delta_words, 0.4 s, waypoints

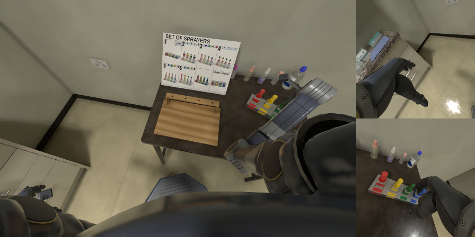R 504 557 374, 1 100 2, 74 -2 67, 47, tips 15 16 124, 24 78 125, 7 78 125, -10 40 66, -22 39 60. L -452 579 -13, 0 100 0, 79 0 -61, 96, tips 15 12 123, 21 -106 124, 4 -106 125, -13 -107 122, -28 -104 102. Base. Camera 743, 0 88 47, 100 0 0

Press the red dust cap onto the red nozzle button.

R right 32 up 3 near 88 tipnear 1 cw 6 open 8t500497500i500503500m500503500r500500500l500499499 L right 0 B500500500
